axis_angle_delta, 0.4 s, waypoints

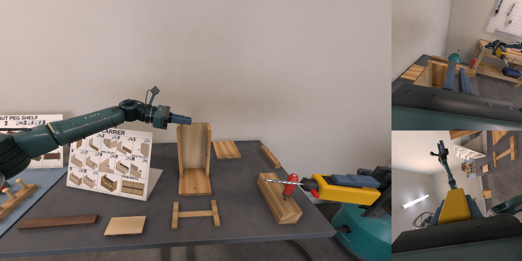R 377 -264 301, 1 100 0, 0 0 -100, 42. L 589 115 346, 25 -94 -23, -97 -26 0, 10. Base. Head 9 29. Camera 120 15 565, 87 13 -48, 15 -99 0

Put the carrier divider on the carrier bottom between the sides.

right position: 0.0 -0.1 0.0; rotation: 0.99 -0.12 -0.13 0.2; gripper: 3.2
left position: 0.0 -0.1 0.0; rotation: 0.93 -0.08 -0.36 0.1
base: -4.7 -6.6 2.9
